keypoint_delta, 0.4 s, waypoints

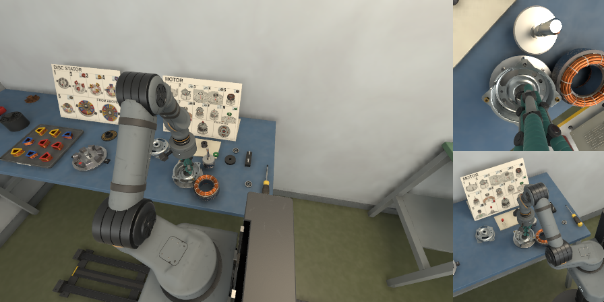R -168 755 536, 0 100 0, 99 0 -17, 5. Base. Camera 815, 0 76 65, 100 0 0

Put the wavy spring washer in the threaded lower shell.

R501517501505500499495500501
